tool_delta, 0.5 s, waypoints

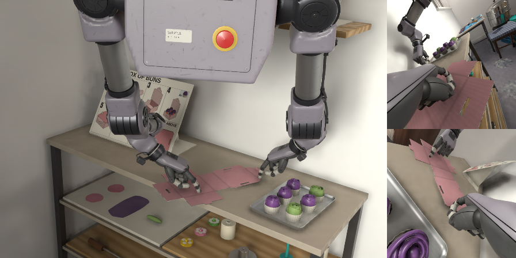R 324 744 1474, 8 99 13, -89 1 45, 0, tips 33 78 94, 26 105 123, 5 40 64, -11 38 58, -27 36 55. L -11 767 1401, 19 98 -3, -98 19 11, 0, tips 33 -78 95, 27 -112 121, 5 -40 63, -11 -38 58, -27 -36 55. Base. Camera 764, 2 36 93, 100 -4 0

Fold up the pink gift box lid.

R504507462493527500500t500501500i501508496m500500500r500500500l500500501 L501501503498500500500t500500501i499505502m500500500r500500500l500500500 B500500500
